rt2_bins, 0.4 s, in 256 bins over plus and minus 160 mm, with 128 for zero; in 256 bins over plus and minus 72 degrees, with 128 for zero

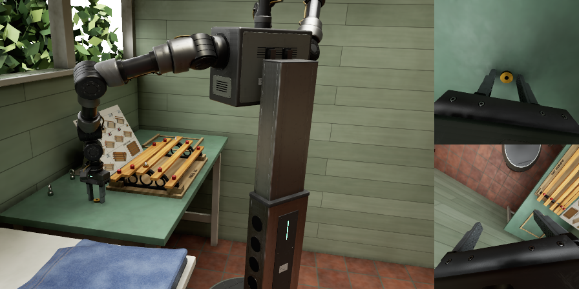R 429 -317 562, 0 0 -100, 0 100 0, 110. L 318 580 -1, 0 0 -100, 81 58 0, 44. Base. Camera -1010 917 642, 79 -54 -30, -56 -83 3

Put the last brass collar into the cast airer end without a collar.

0 128 128 128 128 128 128 0 128 128 128 128 128 128 245 128 128 128
